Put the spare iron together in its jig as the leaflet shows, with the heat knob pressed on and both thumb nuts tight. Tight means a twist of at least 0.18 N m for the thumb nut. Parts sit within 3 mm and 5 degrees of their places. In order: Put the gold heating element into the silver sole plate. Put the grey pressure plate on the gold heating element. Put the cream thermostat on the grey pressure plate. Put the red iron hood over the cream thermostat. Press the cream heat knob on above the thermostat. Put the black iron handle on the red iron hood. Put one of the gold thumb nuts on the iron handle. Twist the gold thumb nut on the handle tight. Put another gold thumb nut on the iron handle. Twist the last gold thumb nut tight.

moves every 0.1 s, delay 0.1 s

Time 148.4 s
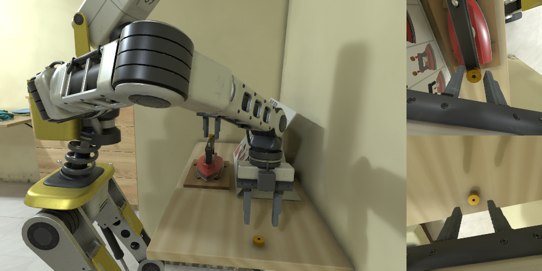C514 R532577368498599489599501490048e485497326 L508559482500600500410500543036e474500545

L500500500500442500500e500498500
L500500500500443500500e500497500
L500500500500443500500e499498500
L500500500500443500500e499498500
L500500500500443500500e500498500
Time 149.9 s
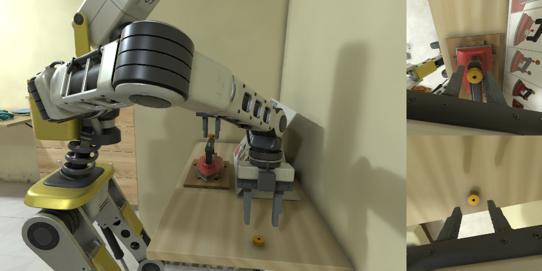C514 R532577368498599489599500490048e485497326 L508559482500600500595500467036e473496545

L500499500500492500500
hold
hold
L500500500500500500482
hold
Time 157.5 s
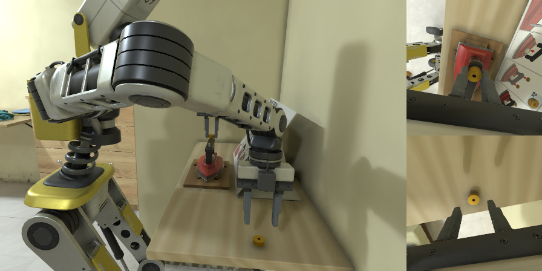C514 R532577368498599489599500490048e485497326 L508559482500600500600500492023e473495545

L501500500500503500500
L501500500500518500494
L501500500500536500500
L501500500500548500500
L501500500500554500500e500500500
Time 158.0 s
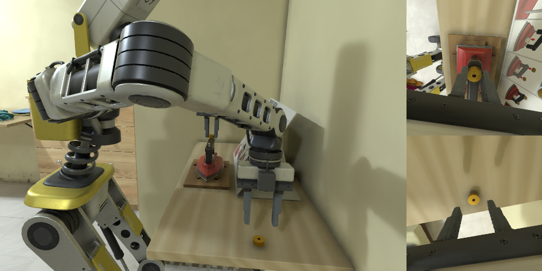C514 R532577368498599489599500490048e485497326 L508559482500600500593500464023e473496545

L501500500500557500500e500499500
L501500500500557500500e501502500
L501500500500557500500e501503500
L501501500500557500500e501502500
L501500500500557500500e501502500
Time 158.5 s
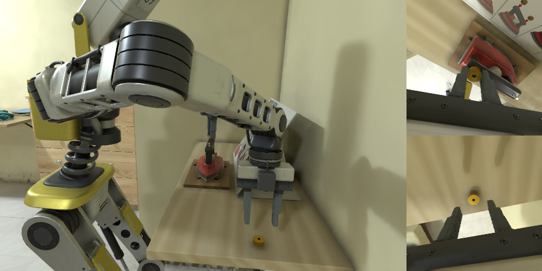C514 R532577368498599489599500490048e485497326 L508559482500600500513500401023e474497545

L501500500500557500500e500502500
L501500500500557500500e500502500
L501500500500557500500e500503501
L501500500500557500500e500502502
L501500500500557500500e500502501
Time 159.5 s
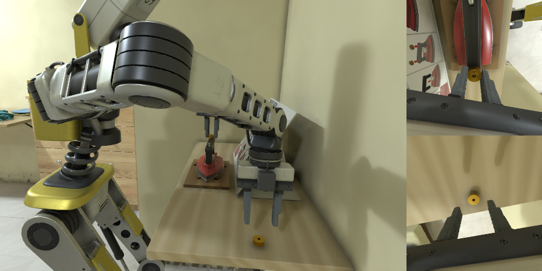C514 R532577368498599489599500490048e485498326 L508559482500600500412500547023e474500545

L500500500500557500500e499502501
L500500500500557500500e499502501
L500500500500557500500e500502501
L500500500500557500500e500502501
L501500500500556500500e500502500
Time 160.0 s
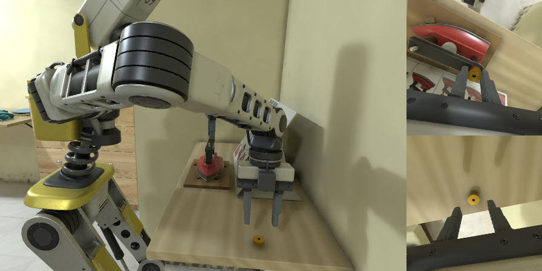C514 R532577368498599489599500490048e485497326 L508559482500600500501500600023e474501545

L501500500500551500500e500502500
L501500500500542500500e500501500
L501500500500525500500
hold
hold
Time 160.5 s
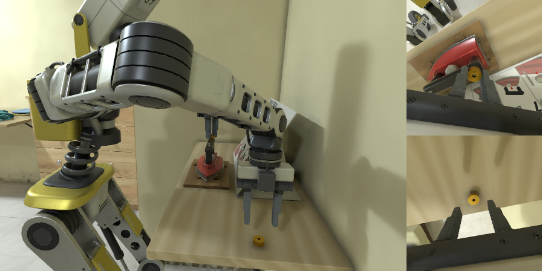C514 R531577368498599489599500490048e485498326 L508559482500600500574500567023e474502545

hold
L501500500500500500515
L501500500500500500513
L500500500
hold
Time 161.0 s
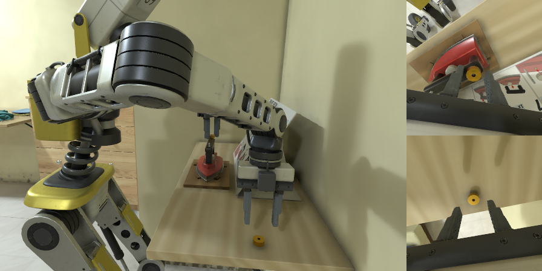C514 R532577368498599489599500490048e485498326 L509559482500600500575500566036e474502545

L499500500500490500500
L500500500500472500500
L500500500500457500500
L500500500500449500500e501497499
L500500500500445500500e500496499
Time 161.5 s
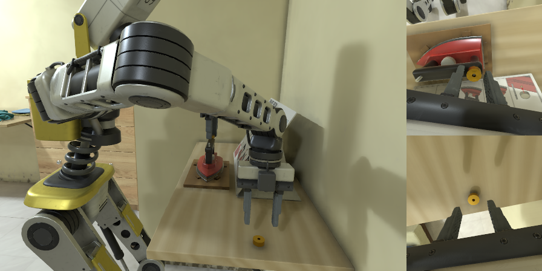C514 R532577368498599489599501490048e485498326 L508559482500600500536500593036e474502545

L500500500500443500500e500497499
L500500500500442500500e500498500
L500500500500442500500e500497500
L499501500499443500500e499498500
L500500500499443500500
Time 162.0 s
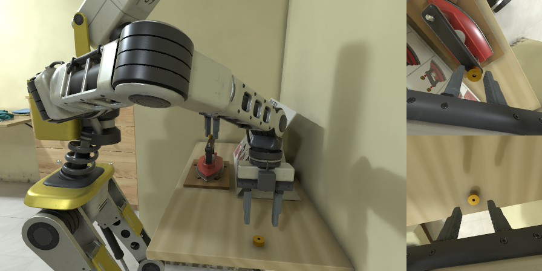C514 R532577368498599489599500490048e485497326 L508559482500600500433500574036e474500545

L500499500500443500500
L500500500500443500500
L500500500500443500500e499497500
L500500501500443500500e499495500
L501500500500443500500e500497500
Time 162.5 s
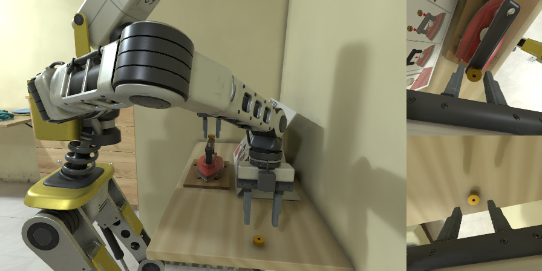C514 R532577368498599489599501490048e485498326 L508559482500600500403500475036e474499545

L500501500500443500500e500498500
L500501500500443500500e499498500
L500500500500443500500e499498500
L500499500500442500500e500498499
L500499500500442500500e500497499
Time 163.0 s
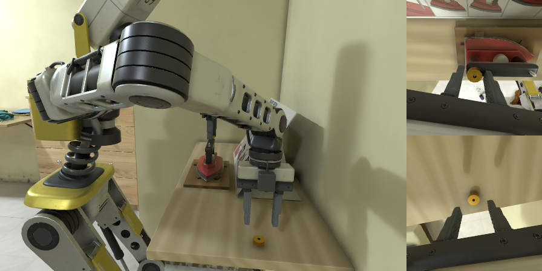C514 R532577368498599489599501490048e485498326 L508559482500600500479500402036e474498545

L499500500500443500500e500497499
L499500500500443500500e500497499
L500500500500443500500e500498499
L500501499500443500500e501498498
L500501500500446500500e501497498
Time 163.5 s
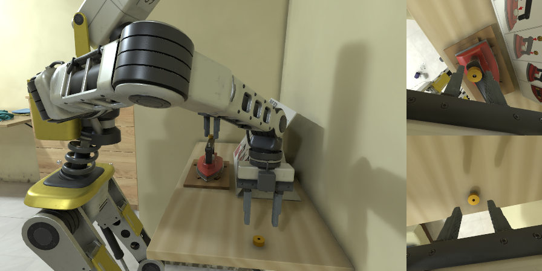C514 R532577368498599489599501490048e485497326 L508559482500600500577500437036e473496545

L500500500500452500500
L501499500500466500500
L500500500500485501500
L500500500
L500500500500500500500
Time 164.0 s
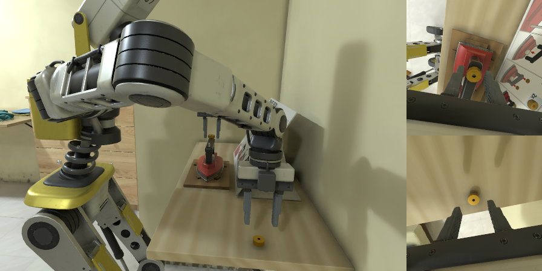C514 R532577368498599489599500490048e485497326 L508559482499600500600501494036e474496544

hold
hold
L500500500500500500482
hold
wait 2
L500500500500509500500
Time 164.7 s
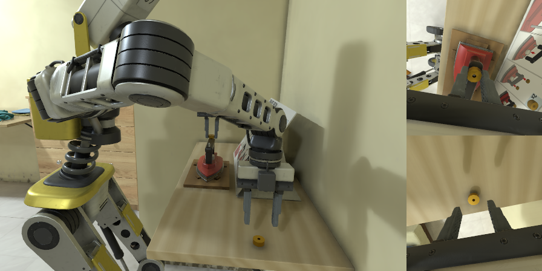C514 R532577368498599489599500490048e485497326 L508559482499600500600501494023e474496544

L500500500500526500494
L500500500500540500500
L500500500500548500500
L500500500500552500500e500500500
L500500500500554500500e499499500
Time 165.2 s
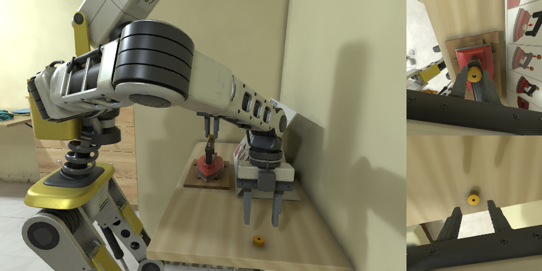C514 R532577368498599489599500490048e485497326 L508559482499600500582501443023e474497545

L500500500500554500500e500501500
L500500500500554500500e500502501
L500500500500554500500e500502501
L500500500500554500500e500503501
L500500500500554500500e500502501
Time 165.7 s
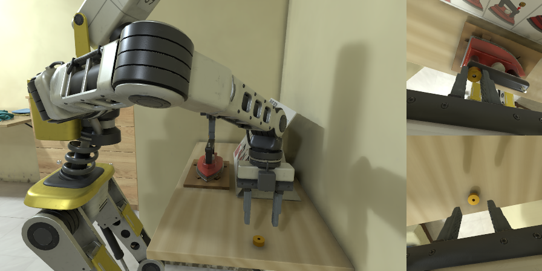C514 R532577368498599489599500490048e485497326 L508559482500600501492501400023e474497545

L500500500500553500500e500502501
L500500500500553500500e499502501
L500500500500554500500e499502501
L500500500500554500500e500502501
L500500500500554500500e500502501
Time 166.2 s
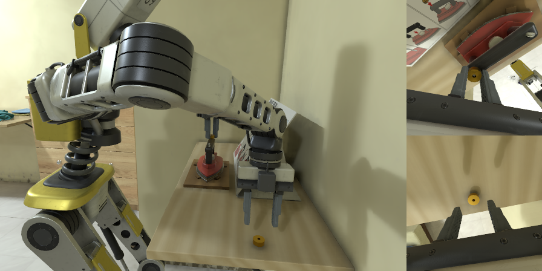C514 R532577368498599489599501490048e484498326 L508559482501600500411501455023e474499545

L500500500500554500500e500502500
L500500500500554500500e500502500
L500500500500554500500e500502500
L500500500500554500500e500502500
L501500500500554500500e500502501
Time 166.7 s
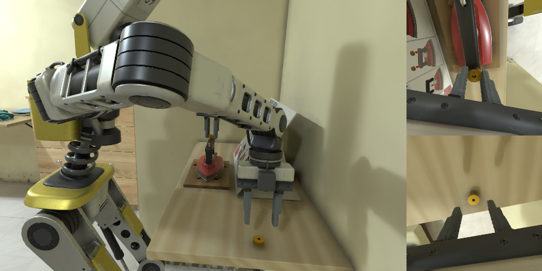C514 R532577368498599489599500490048e484498326 L508559482501600500416501554023e474500545

L501500500500554500500e501502500
L501500500500553500500e500502501
L500500500500553500500e500502500
L500500500500554500500e500502500
L500500500500554500500e501501499
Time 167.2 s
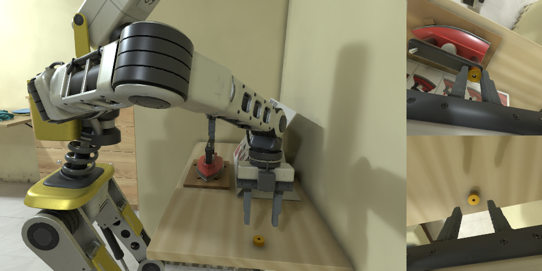C514 R532577368498599489599500490048e485498326 L508559482500600499503501600023e474501545

L501500500500551500500e501501500
L501500500500545500500e501501500
L501500500500532500500
L501500500500515500500
hold
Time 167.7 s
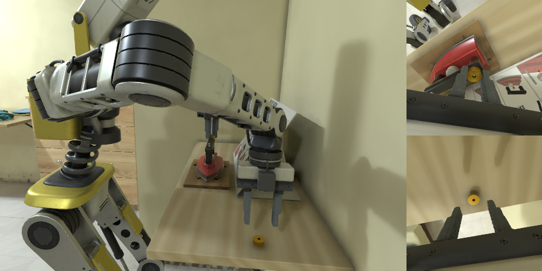C514 R531577368498599489599500490048e485497326 L508559482499600500578501562023e474502545

hold
L501500500500499500515
L501500500500499500513
hold
hold
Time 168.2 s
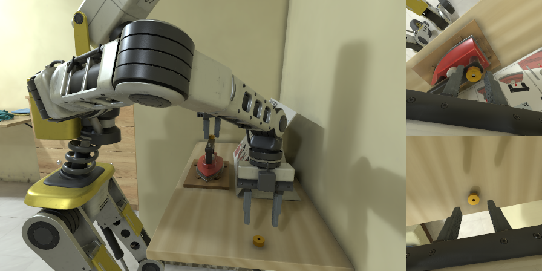C514 R532577368498599489599501490048e485497326 L509559482499600500580501560037e474502545

L499500500500497500500
L500500500500482500500
L500500500500465500500
L500500500500452500500
L500500500500446500500e500496499
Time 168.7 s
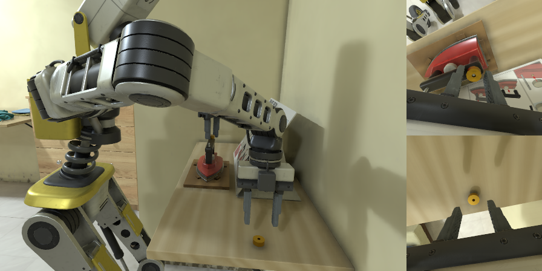C514 R532577368498599489599500490048e485497326 L508559482500600499561501580036e474502545

L500500500500443500500e499495499
L500500500500443500500e500497499
L499500500500443500500e500498500
L499500500500443500500e500498500
R500501500 L500500500500443500500e500499500
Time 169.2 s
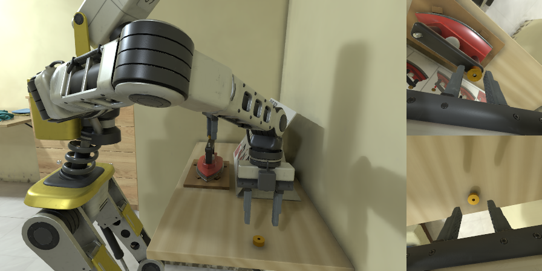C514 R532577368499599489599500490048e485497326 L508559482500600500459501591036e474500545

L501500500500443500500e500498500
L500500500500443500500e499498500
L500500500500442500500e499498500
L500499500500442500500e499498501
L500499500500443500500e500497500
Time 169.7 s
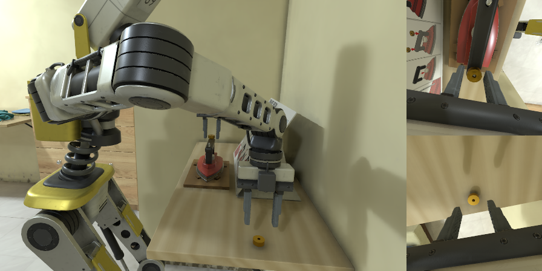C514 R532577368498599489599501490048e485498326 L508559482500600500400500505036e474499545

L500500500500443500500e500498500
L500500500500443500500e499498501
L500500500500443500500e499498501
L500500500500443500500e499498500
L500500500500443500500e499497500
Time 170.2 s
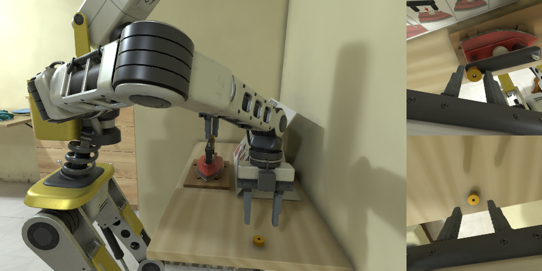C514 R532577368498599489599500490048e485497326 L508559482500600500450500413036e474498545

L500499500500443500500e499497500
L500500500500443500500e500497500
L500500500500443500500e500498500
L500500500500443500500e500498499
L500500500500444500500e500498499
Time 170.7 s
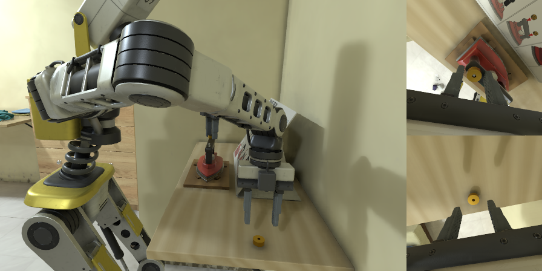C514 R532577368498599489599500490048e485497326 L508559482500600500555500416036e474497545

L500500499500449500500e500497499
L499500500500457500500
L500500500500475500500
L500500500500492500500
hold
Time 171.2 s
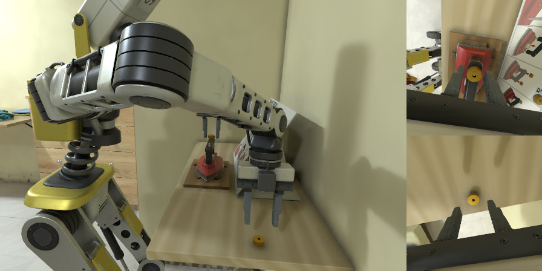C514 R532577368498599489599500490048e485498326 L508559482500600500599500484036e473496545

L500500500
L500500500500500500482
hold
hold
hold
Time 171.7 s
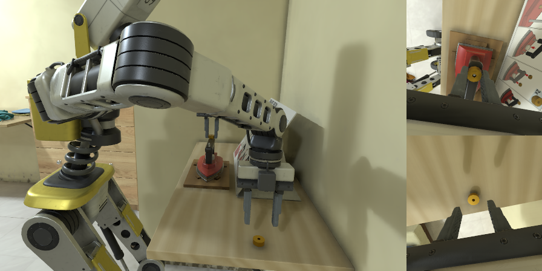C514 R532577368498599489599500490048e485498326 L508559482500600500599500486023e473496544

L500500500500503500500
L500500500500517500494
L501500500500532500500
L501499500500543500500
L501499500500549500500e500500500
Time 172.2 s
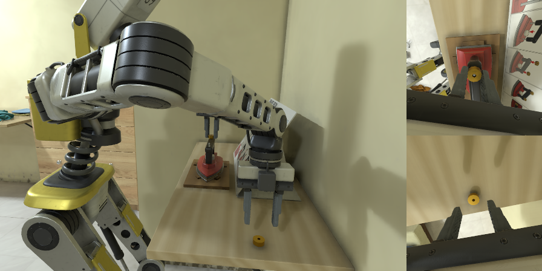C514 R532577368498599489599500490048e485498326 L508559482500600500588500453023e473497545

L500499500500551500500e500499500
L500499500500552500500e500501500
L500500500500552500500e501502500
L501500500500552500500e501502500
L500500500500552500500e501501500
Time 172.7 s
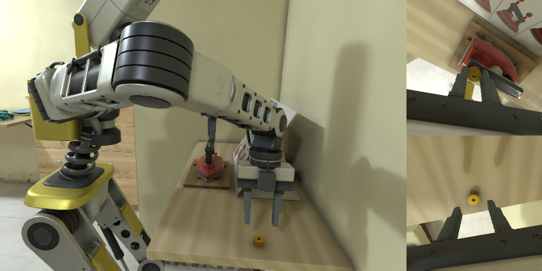C514 R532577368498599489599500490048e485497326 L508559482500600500509500400023e474497545

L500500500500552500500e500502500
L500500500500552500500e500502500
L501500500500552500500e500502500
L501500500500552500500e501502500
L501500500500552500500e500502501
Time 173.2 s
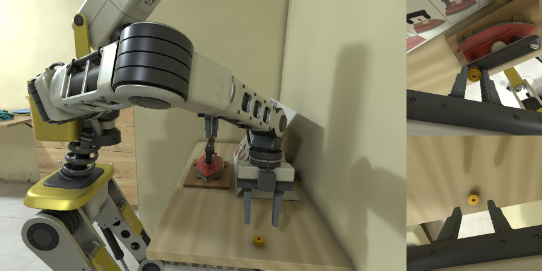C514 R532577368498599489599500490048e485498326 L508559482500600500421500438023e474498545

L501500500500552500500e500502501
L501500500500551500500e500502501
L500500500500547500500e500501501
L500500500500542500500e500501501
L500500500500537500500
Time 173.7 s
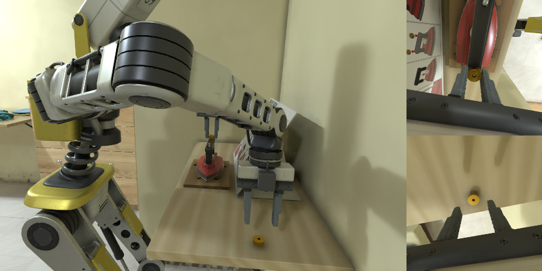C514 R532577368498599489599500490048e485498326 L508559482500600500404500527023e474499545

L500499500500534500500
L500499500500533500500
L500499500500533500500
L501499500500533500500
L500499500500533500500e500499500
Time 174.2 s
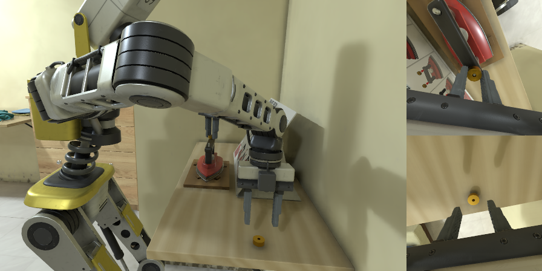C514 R532577368498599489599501490048e485497326 L508559482500600500438500578025e474501545

L500500500500533500500e500498500
L500500500500533500500
L499500500500533500500
L499501500500530500500
L500501501500518500500
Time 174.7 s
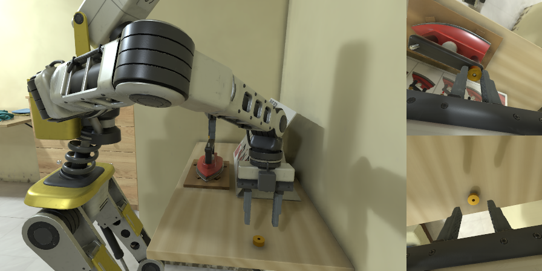C514 R532577368498599489599501490048e485497326 L508559482500600500494500600024e474501545

hold
hold
L500501501501501500514
hold
L500500500500501500500
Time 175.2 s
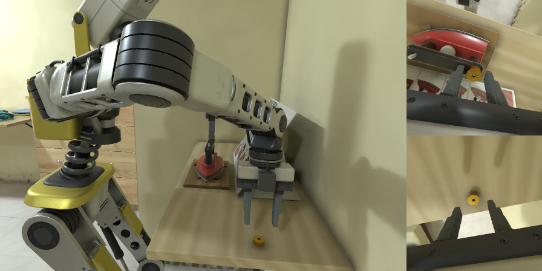C514 R532577368498599489599500490048e485497326 L508559482500600500505500600038e474501545

hold
L500499500
R500504500 L500495500
R499509499 L501488502
R498515498501500499500 L503477508
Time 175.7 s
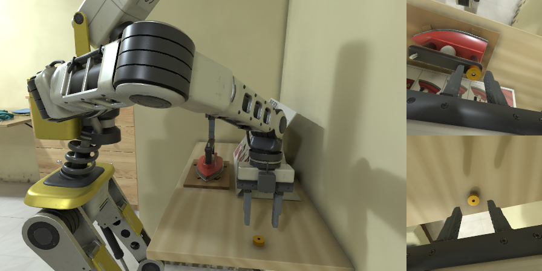C514 R532578368498599489599500490048e485497326 L508558482500600500505500600038e474501545

R498519498 L506469516
R498519498 L509466526
R500516498 L512467535500500501500
R500511499 L514470539e483495509
R500506500 L515474540e485495507
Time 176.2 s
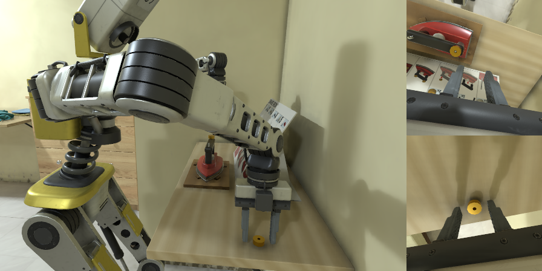C514 R531587367499600490599500490048e485502326 L513541496500600499505501600038e467498549

R500503500 L514479534
L512485527
L508491517
L504495508
L502498502
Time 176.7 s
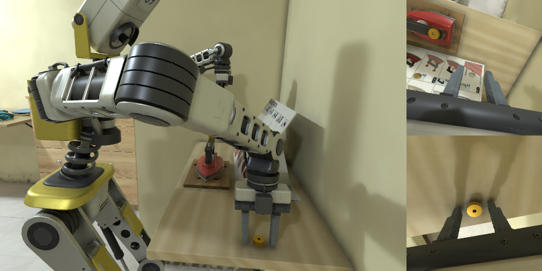C514 R531588367499600490599500490048e486503326 L518532511500600499505501600038e462497551

hold
L500500500
hold
R500500500500500500460
R500500500500500500460
R500500500500500500464
hold
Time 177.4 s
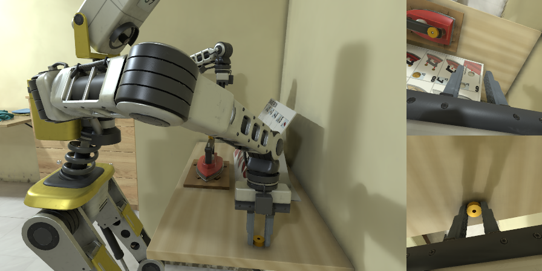C514 R531588367499600490599500490024e486503326 L519531511500600500505500600038e463497551

R500499500
R500495501500498500500
R500488503500495500500
R498477509500487500500
R497467516500477500500
R496462524499467500500
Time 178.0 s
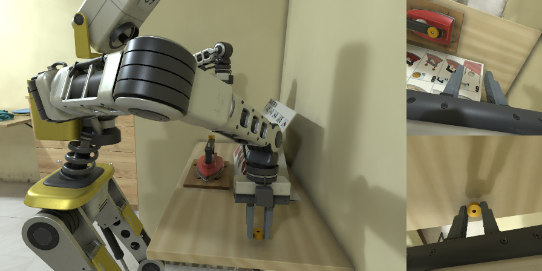C514 R530583369500600490600500500024e485500325 L519531511500600500505500600038e463497551

R494461532499461500500e503479510
R493464539500459501500e506480514
R492468542500459501500e508484517
R490471543500459500500e509486518
R489471544500459500500e509487519
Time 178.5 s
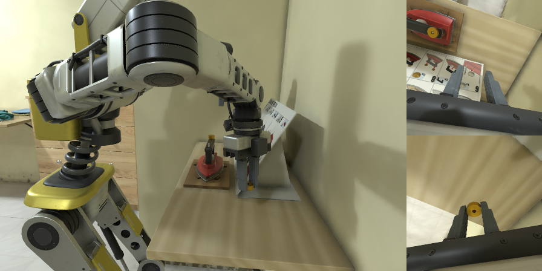C514 R527563387507599492575500566024e487490331 L519531511500600500505500600038e463497551

R489474545500459500500e510489522
R490477546500459500500e511491525
R489479548500459501500e512493527
R487482549500458501500e513495530
R487486551500458500500e513497533
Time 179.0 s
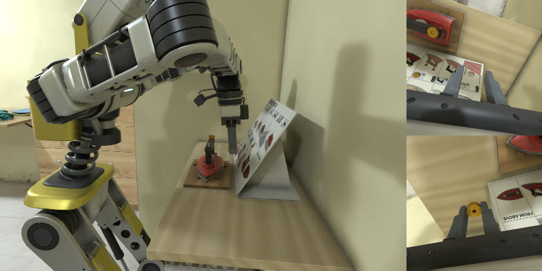C514 R519548413510599499504500600024e492484345 L519531511500600500505500600038e463497551

R487490552500459500500e513500536
R487494553501459500500e512504538
R486499552501459500500e510507540
R486507548500460500500e509511538
R489514541500463499500e508514534
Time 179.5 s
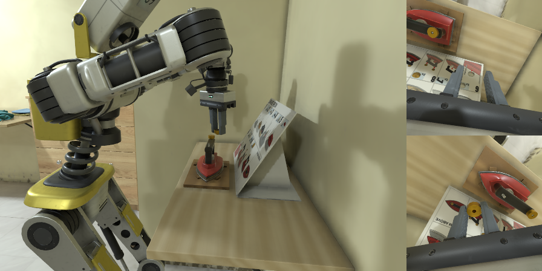C514 R511544441507600507431500573024e498485366 L519531511500600500505500600038e463497551

R492519530501470499500e506516524
R494520518501478500500e504515515
R497515509501487500500
R499509503500495500500
R499504500500499500500
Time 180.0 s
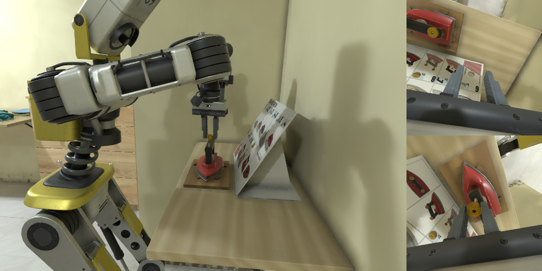C514 R506553456504599510405500530024e501493378 L519531511500600500505500600038e463497551

hold
hold
R500501500
R499503501
R498505501
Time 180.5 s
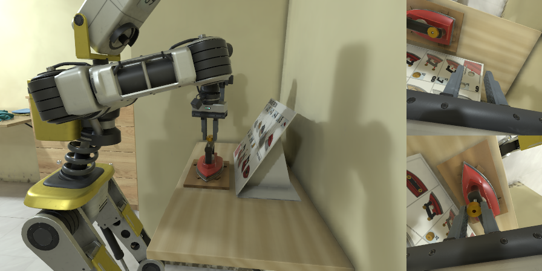C514 R506554456503599510404500529024e501493378 L519531511500600500505500600038e463497551

R499506500
R500506500
R499506500
R499505501
R500504501
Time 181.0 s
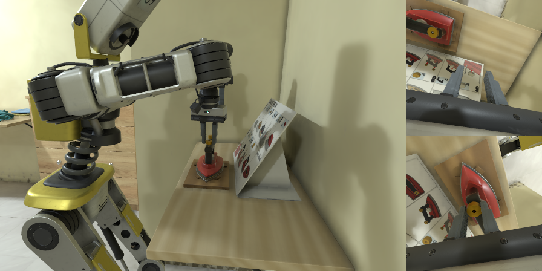C514 R505558456504599510404500529024e501495379 L519531511500600500505500600038e463497551

hold
hold
R500500501500517500500
R500501501500536500500
R500501500501547500500
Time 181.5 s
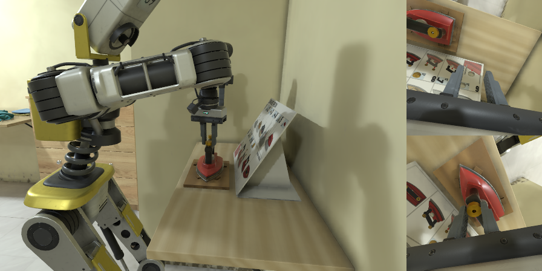C514 R505558456505599509411500546024e501495380 L519531511500600500505500600038e463497551

R500501500501553500500
R500501500500555500500e496487511
R500501500500555500500e495487513
R500501500501556500500e495490512
R500501500501556500500e495492512
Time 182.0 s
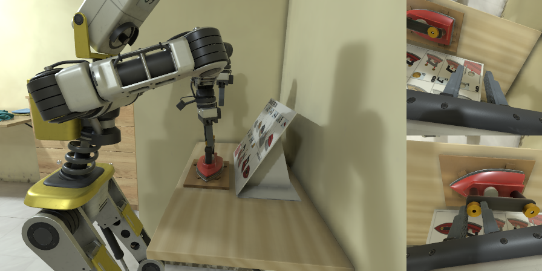C514 R506558456511599500493500600024e499489385 L518531511500600500505500600038e463497551

R500501500500555500500
R499501500500555500500
R499501500501556500500
R499501500501556500500
R499501501500555500500
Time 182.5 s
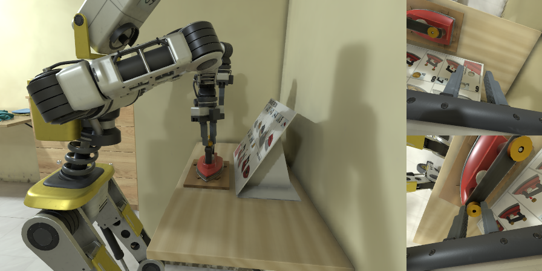C514 R505558455505599491584500554024e497485390 L519531511500600500505500600038e463497551

R499501501500555500500e496493507
R499501501500555500500e496491505
R499501501500556500500
R499501501500556499500
R499501501500555500500
